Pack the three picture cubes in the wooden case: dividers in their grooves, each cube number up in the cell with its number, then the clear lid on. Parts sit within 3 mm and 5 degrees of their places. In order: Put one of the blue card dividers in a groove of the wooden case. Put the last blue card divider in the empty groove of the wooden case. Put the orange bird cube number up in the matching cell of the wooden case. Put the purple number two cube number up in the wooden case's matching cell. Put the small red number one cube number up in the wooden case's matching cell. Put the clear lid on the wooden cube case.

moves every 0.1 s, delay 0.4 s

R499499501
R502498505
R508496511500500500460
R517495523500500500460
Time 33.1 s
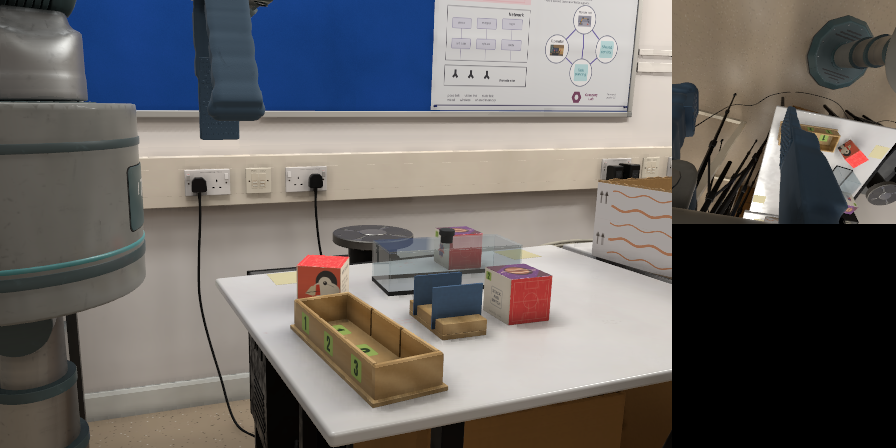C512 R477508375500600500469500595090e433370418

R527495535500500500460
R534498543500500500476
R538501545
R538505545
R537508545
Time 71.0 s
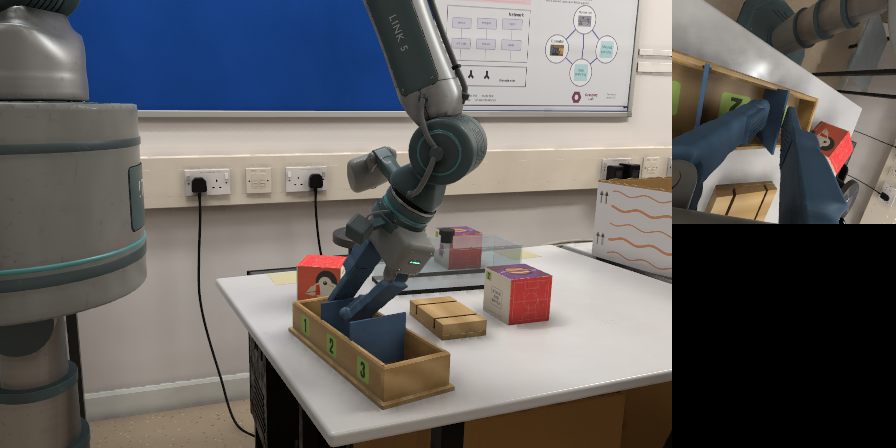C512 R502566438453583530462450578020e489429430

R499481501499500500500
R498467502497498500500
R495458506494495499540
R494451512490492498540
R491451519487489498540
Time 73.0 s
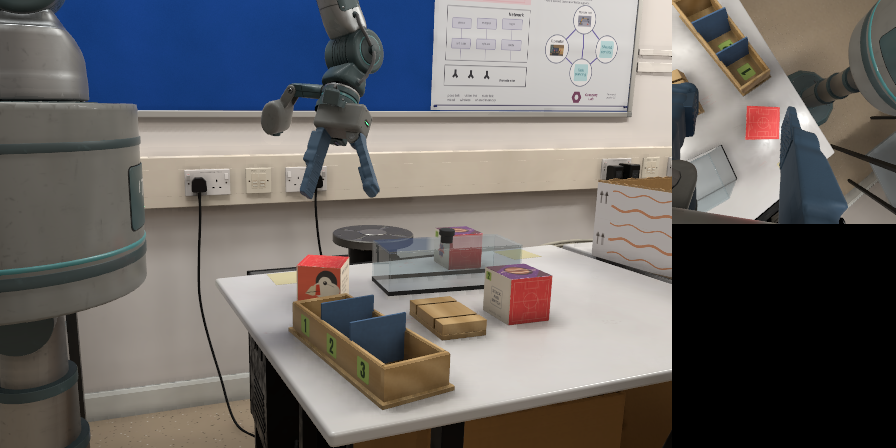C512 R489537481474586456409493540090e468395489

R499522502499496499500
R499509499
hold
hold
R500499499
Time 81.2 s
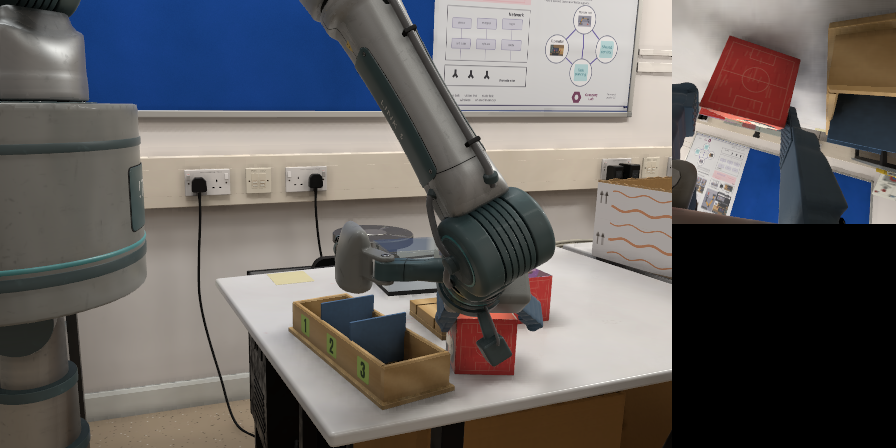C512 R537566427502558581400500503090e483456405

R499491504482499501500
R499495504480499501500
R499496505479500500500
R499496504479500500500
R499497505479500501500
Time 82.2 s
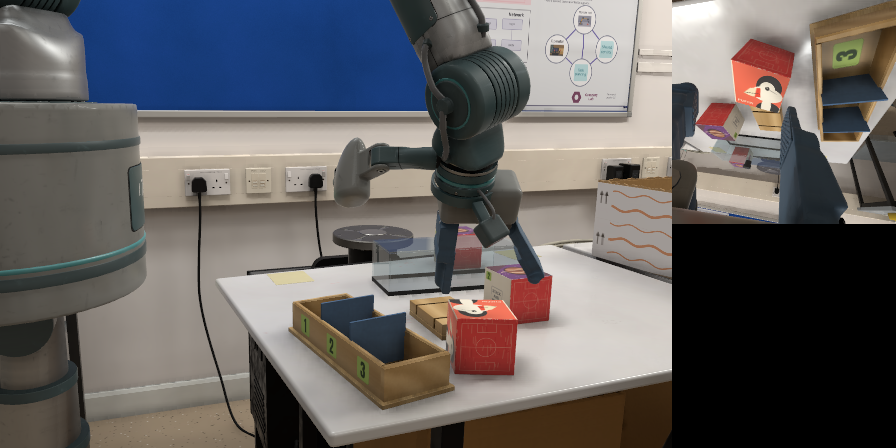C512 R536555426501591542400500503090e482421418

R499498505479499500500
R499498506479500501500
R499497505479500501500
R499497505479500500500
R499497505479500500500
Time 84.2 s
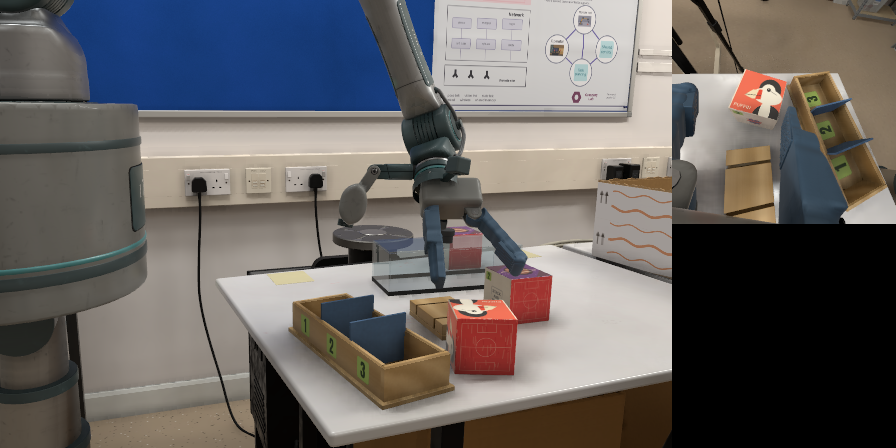C512 R536557434498571430400501503090e491428472

R499519493
R499523493
R500523493500499500500
R501521495
R501514497
R501507498
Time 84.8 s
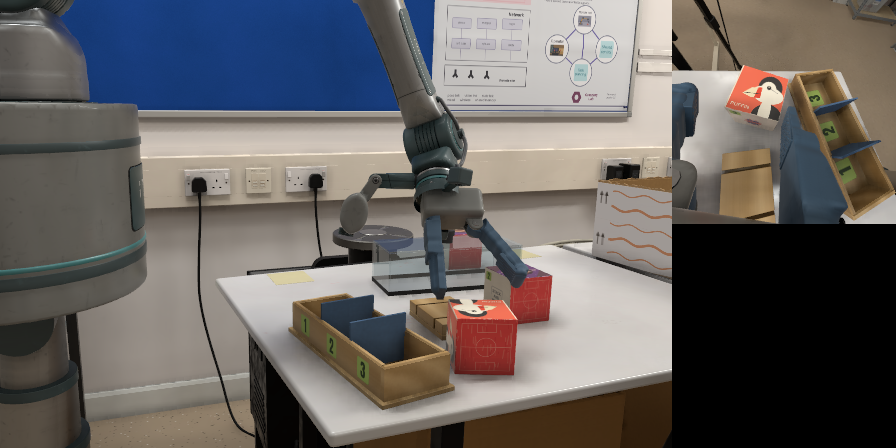C512 R537562432497571430400499503090e492432471

R501502499
hold
hold
R499498500500500500460
hold
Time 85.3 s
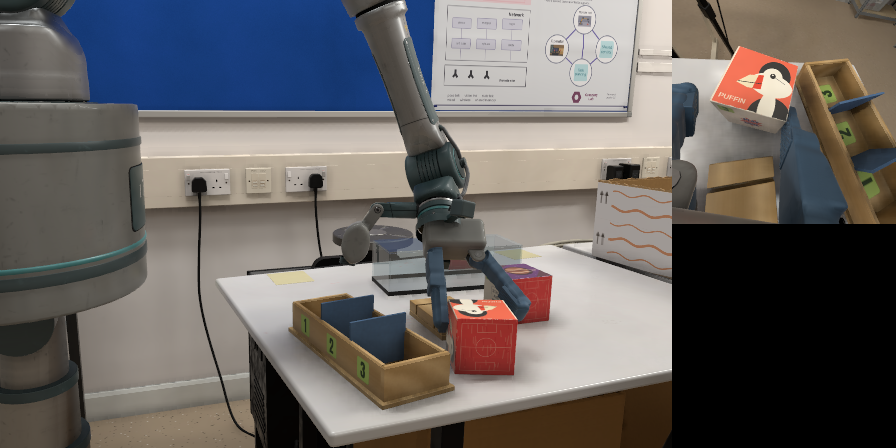C512 R537571429498571429400499502090e494441469

hold
hold
hold
hold
hold
hold
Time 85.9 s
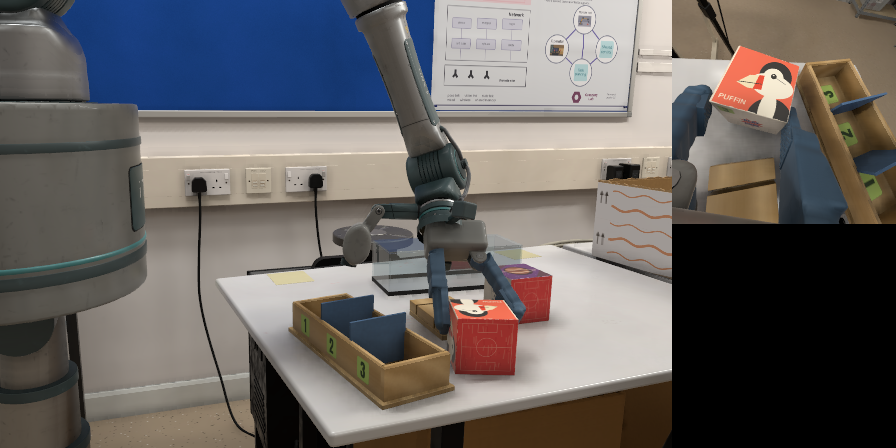C512 R538571429498571430400499502078e494441469

R498494501
R498489500502499500500
R498482500507498501500
R497478498512497503500
R496475497516496504500
R494476495519496504500
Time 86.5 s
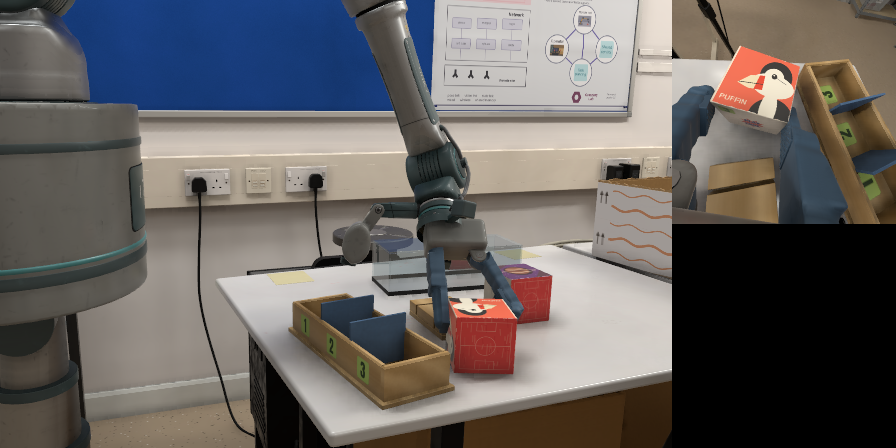C512 R537570429498571430400499502077e494441469

R493478494520496505500
R491479493520496505500
R489480493519495505500
R488481492519495505500
R487482491520495505500
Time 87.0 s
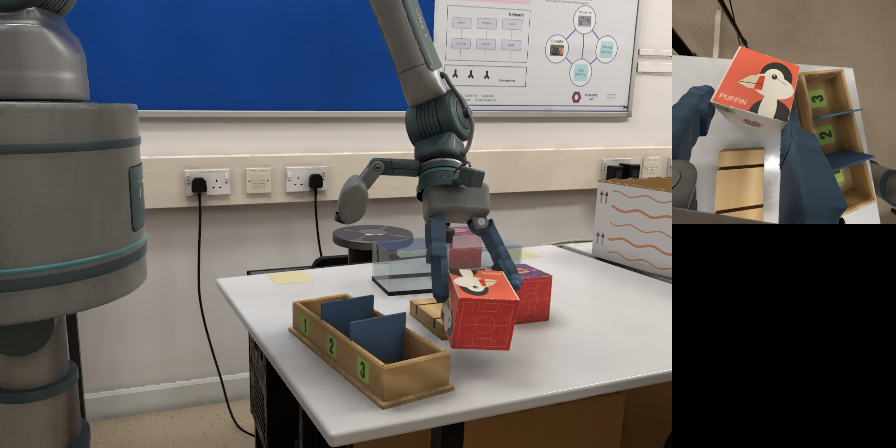C512 R536560428498586449400494494077e490423461

R487484490520496505500
R486485489520496505500
R486487489520496505500
R485488489520495505500
R485489489520495504500
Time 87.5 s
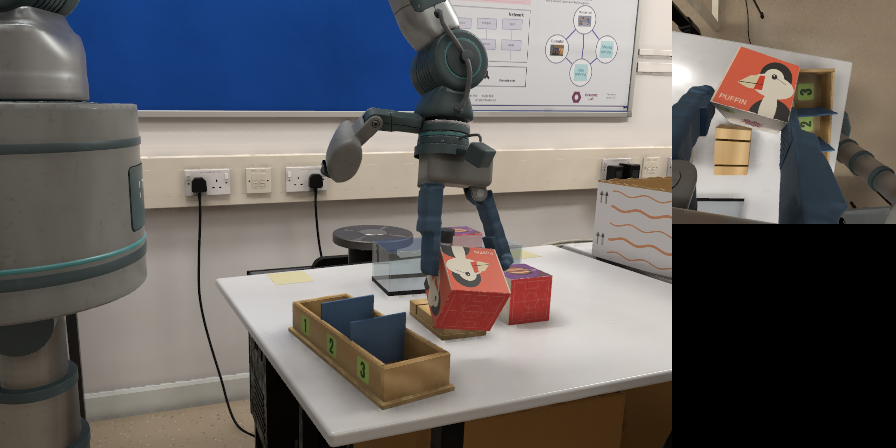C512 R531551423493598480402489482077e484409445

R485490488520495504500
R485491488520495505500
R484493488520495505500
R483494488519495505500
R483496487519495505500
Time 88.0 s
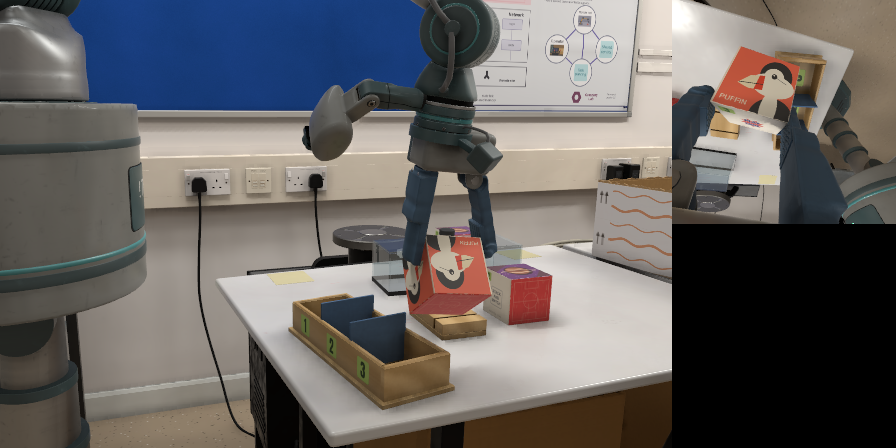C512 R524545417486598513405490471077e478406429

R483497488519495505500
R484500488519495505500
R485503489518496504500
R488509492515497504500
R492512495511498503500
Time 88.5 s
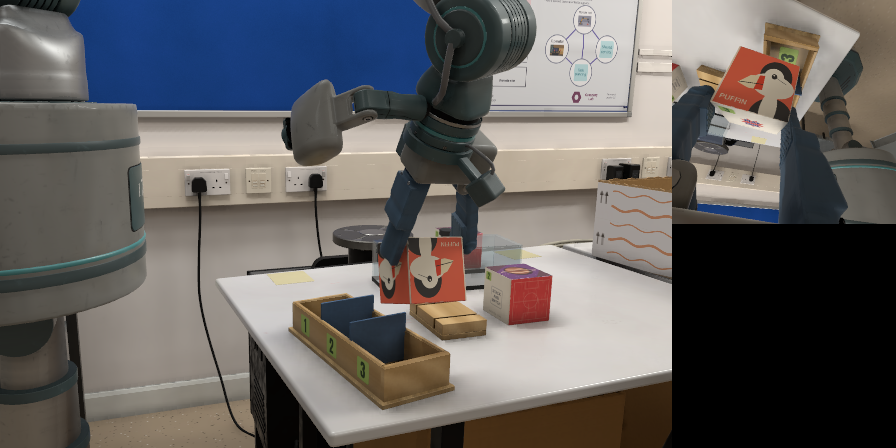C512 R516542411475586543409494459077e477413414

R496512498
R498509500502499500500
hold
hold
hold
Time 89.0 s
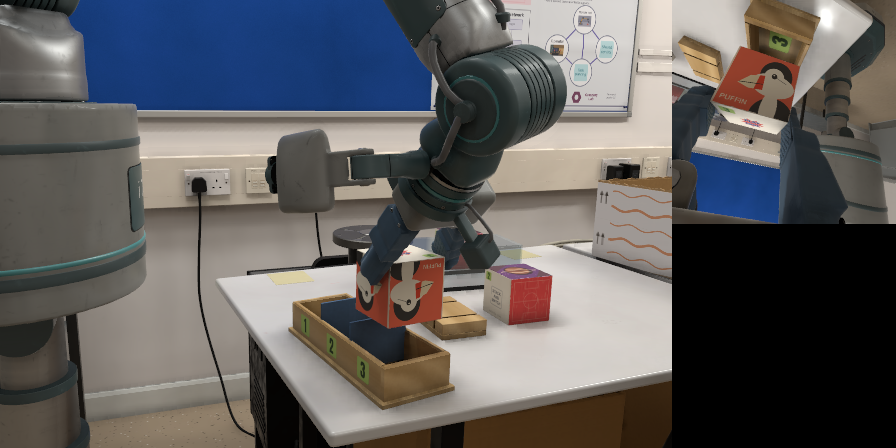C512 R511546406466570563412500453077e477430402

R499499500
R499500500499500500500
R499501500498500499500
R499502500
R499503500
R499505500
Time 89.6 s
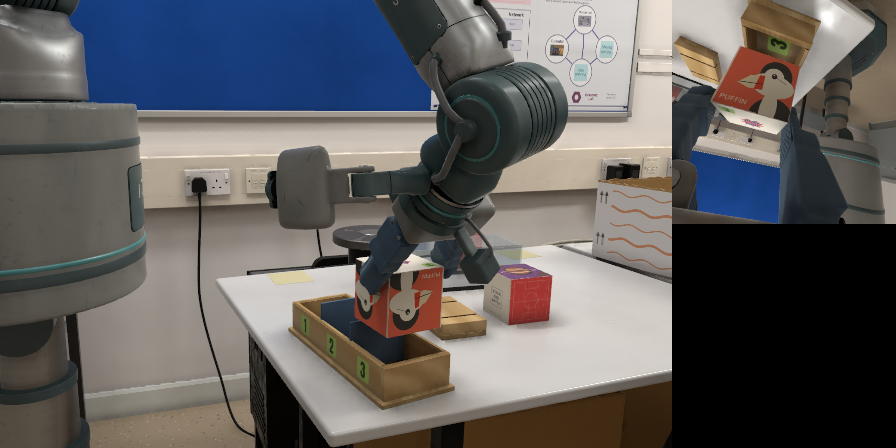C512 R511548406466570563412500452077e478434401

R499505501
R499503502
R498502503
R498503502
R498504501
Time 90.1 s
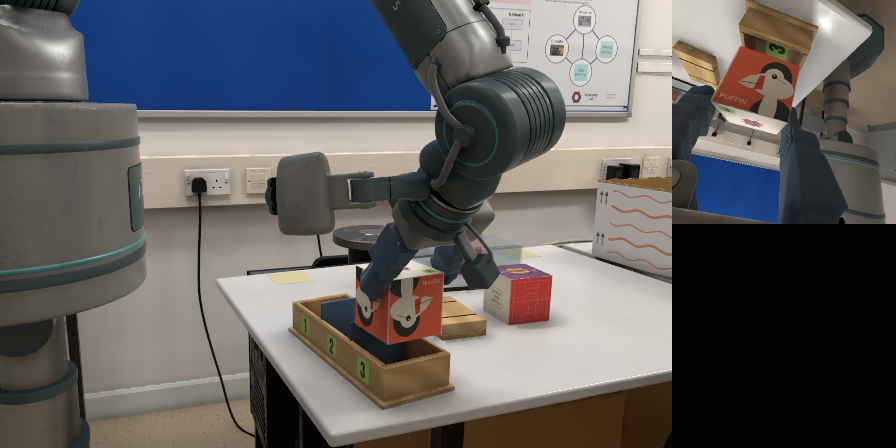C512 R511550406467571562412500452077e478435401

R499504501
R499504501
R499504501
R499504500
R499504500
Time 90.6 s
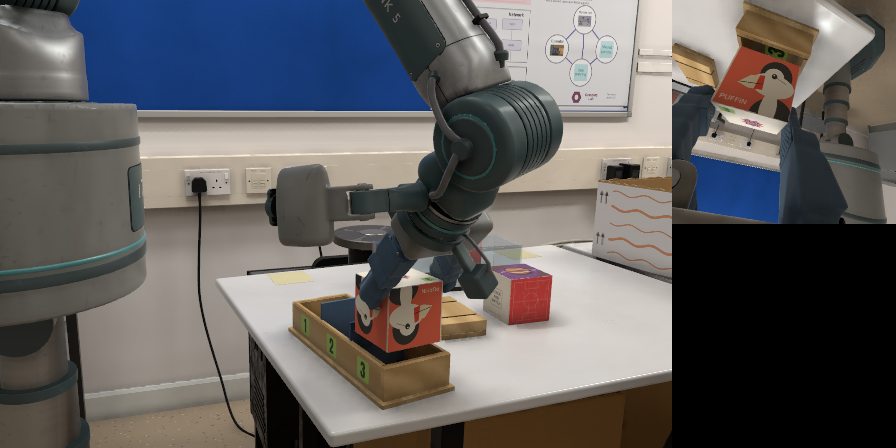C512 R511553406467571562412500452077e478436401

R499504500
R499504501
R499505501
R499505501
R498504500
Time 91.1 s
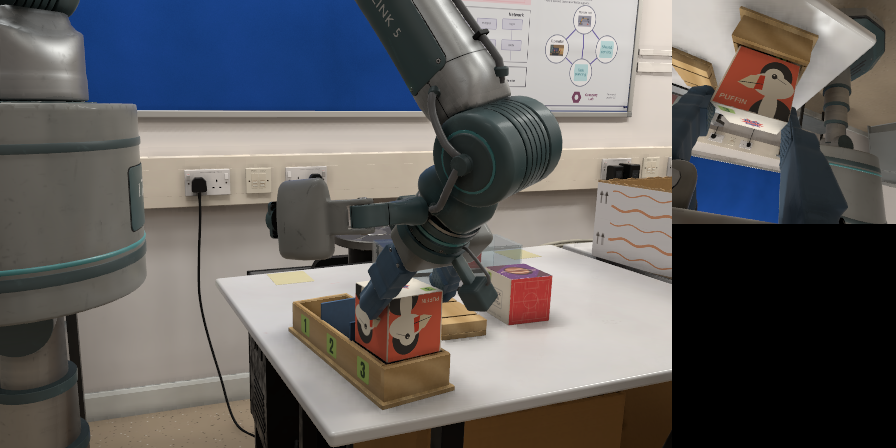C512 R511556406467571562412500452077e479439401

R498503500
R499504500
R499505501
R499505501
R499504500
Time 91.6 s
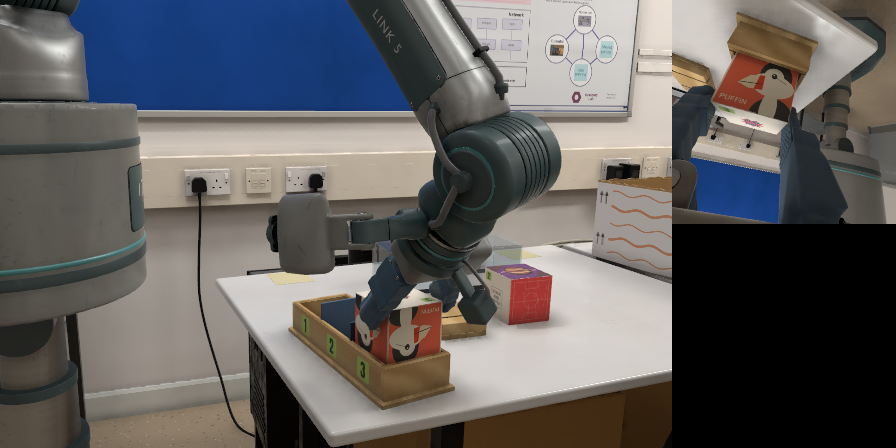C512 R511559406467571562412500452077e479441401

R499504500
R499504500
R499504501
R499504501
R499504501
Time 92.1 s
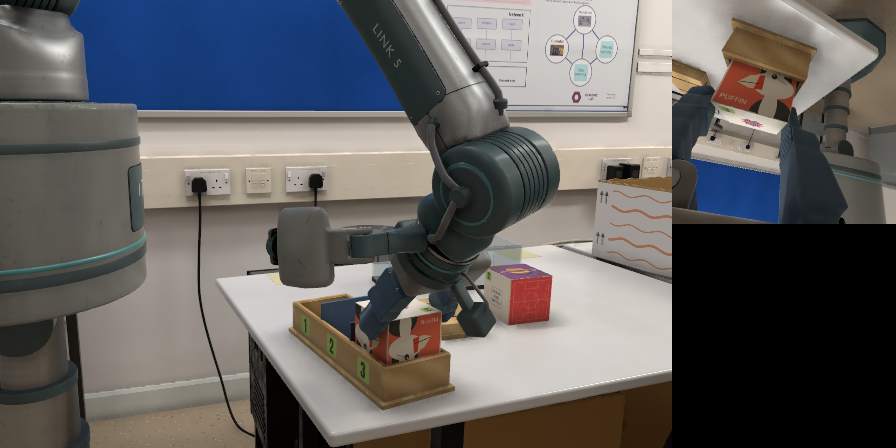C512 R511562406467571562412500452077e479444401

R499504500
R499504500
R498504500
R499498501
hold
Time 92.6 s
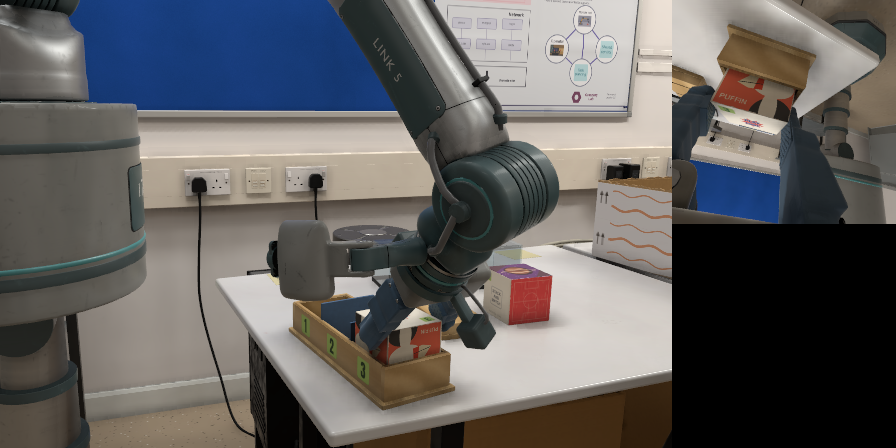C512 R511564406467571562412500452077e480447401

hold
hold
hold
hold
R497499500500500500514
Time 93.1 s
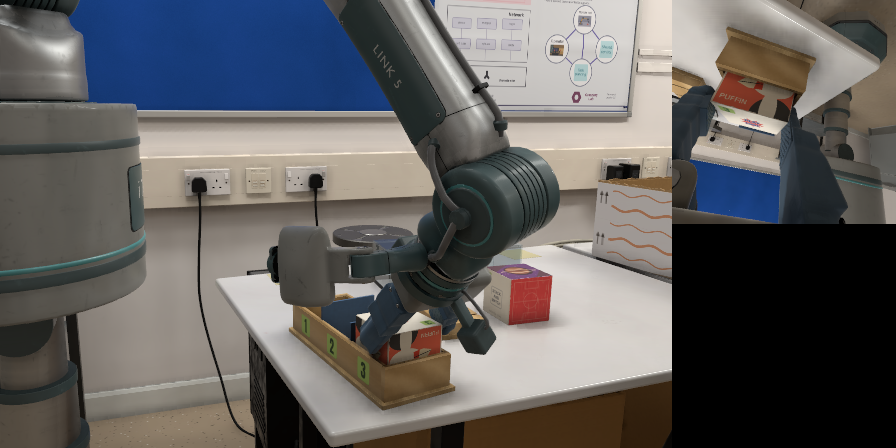C512 R511565406467571562412500452077e480448400

hold
R497499500
R498498500
hold
hold
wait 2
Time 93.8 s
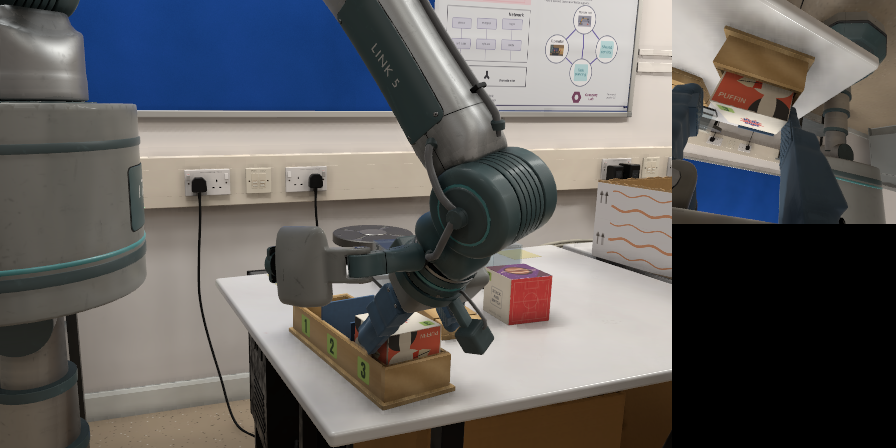C512 R511565406467571562412501452090e479447400

R500492498
R501485496
R502476494498499500500
R503473494495497500500
R507475498491493499500
R508483504488490498500
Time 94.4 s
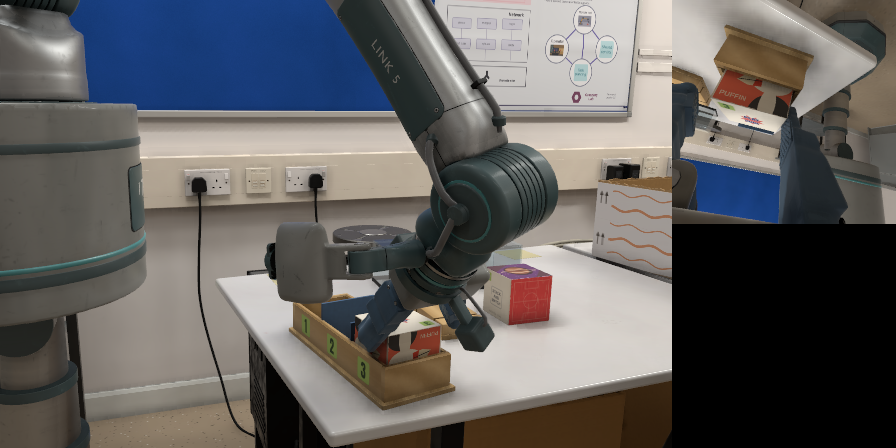C512 R511564405467571562412500452090e479447400

R510490509486488497500
R510493510485488497500
R511494510485487496500
R512495510485487495500
R512495511486486494500
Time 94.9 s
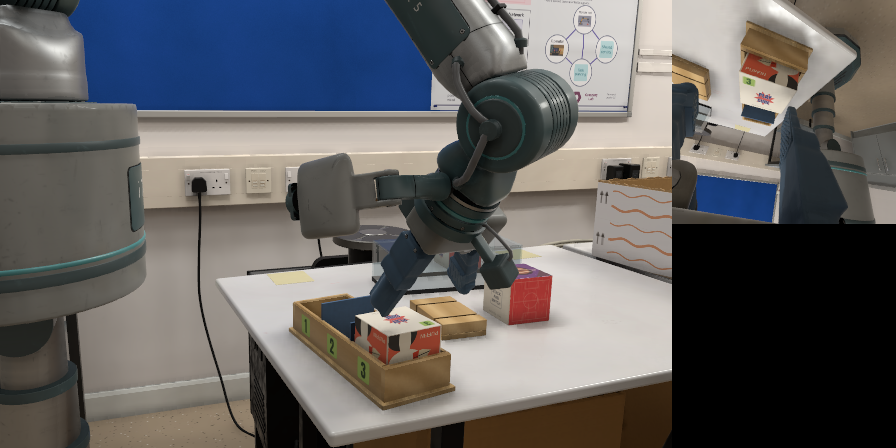C512 R514553404462579548417495444090e480435405

R512495512486486493500
R513495513487486492500
R514496513488486492500
R515496514489485492500
R515496514490485491500
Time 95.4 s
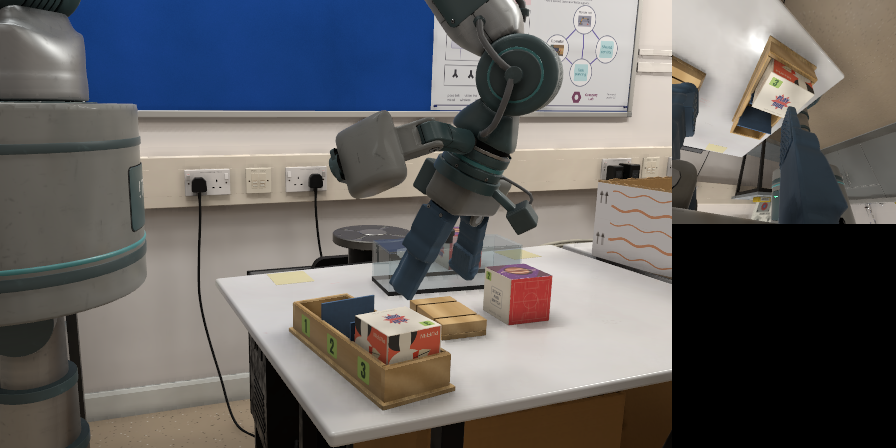C512 R521551409462591517431485429090e484424420

R515497515491485490500
R516497515492485490500
R517498517493484489500
R518498518494484489500
R517498519496484488500
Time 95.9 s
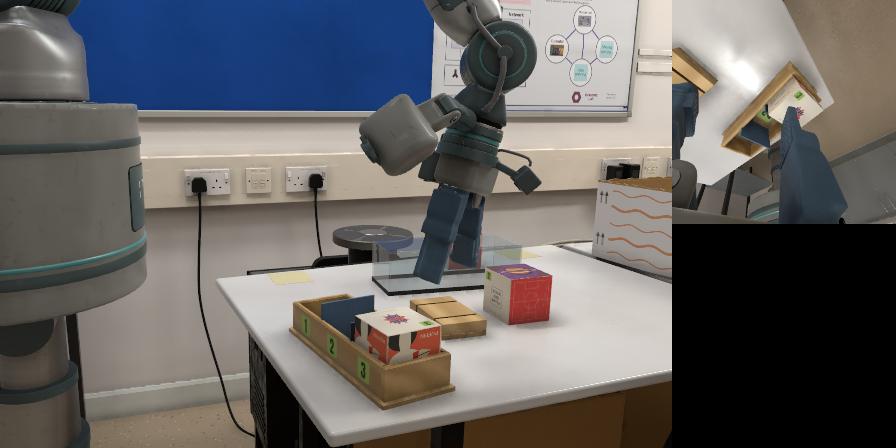C512 R529550416475596490449478417090e485415434

R518498519497484488500
R519499520499484488500
R520500521501484488500
R520501522503485488500
R520501523504485488500
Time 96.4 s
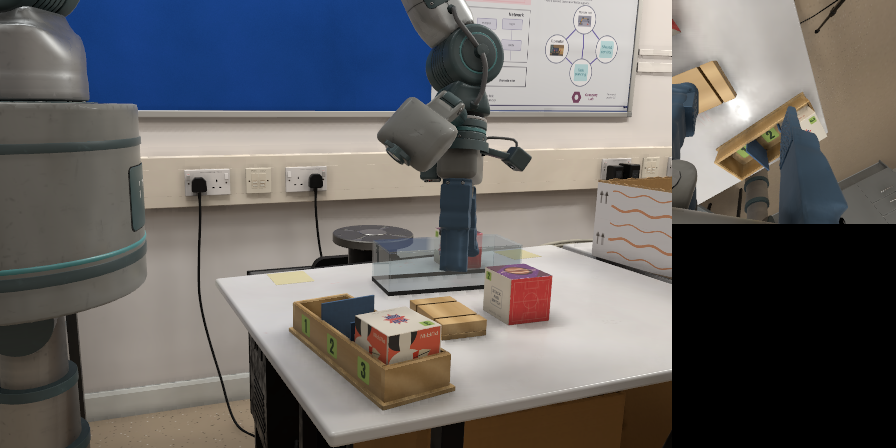C512 R538550425498597476469477408090e484410445

R520502524506485488500
R521502525507484488500
R521502524507485488500
R520503525507485488500
R519504526507485488500
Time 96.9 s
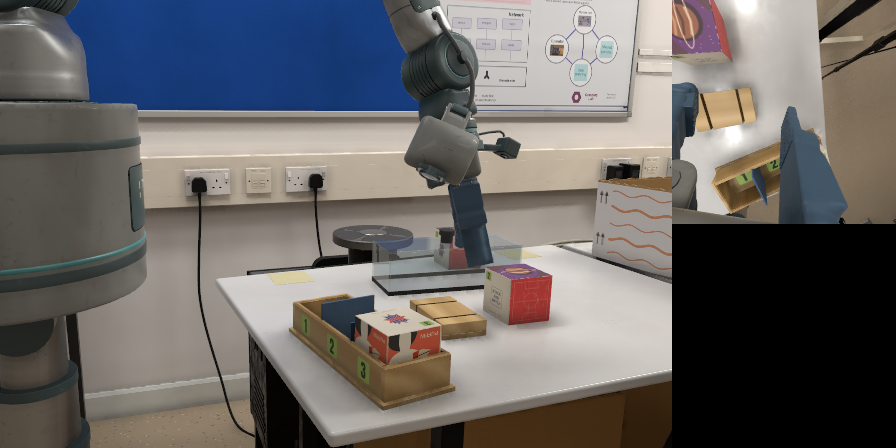C512 R549551436524596482491484402090e484408450

R519505526507486487500
R519506523507487487500
R516509520506489489500
R510509513504492493500
R505507507503496496500
